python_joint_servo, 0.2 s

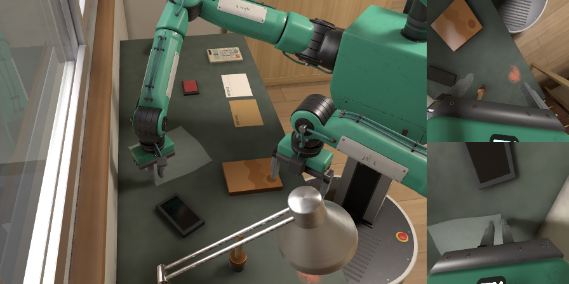R joints -56 122 29 97 106 -58 135, 562 -474 30, 0 0 -100, 93 -36 0, 16. L joints 97 9 -84 98 97 -96 89, 495 -74 204, 0 0 -100, 0 100 0, 110. Torso joints 503. Camera 1124 129 934, -59 -42 -69, -59 81 1
right.servo_j([-0.974, 2.126, 0.501, 1.685, 1.852, -1.013, 2.359])
right.gripper.move(0.016)
left.servo_j([1.686, 0.162, -1.463, 1.702, 1.700, -1.680, 1.554])
left.gripper.move(0.110)
torso.move(0.503)

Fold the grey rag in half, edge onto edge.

right.servo_j([-0.990, 2.134, 0.504, 1.682, 1.853, -1.000, 2.357])
